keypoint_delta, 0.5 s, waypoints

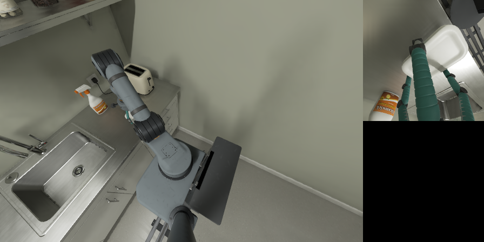R -375 778 542, -6 100 4, 86 8 -50, 114. Base. Camera 847, 0 84 54, 100 0 0

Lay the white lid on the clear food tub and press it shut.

R500512500511502494490500506
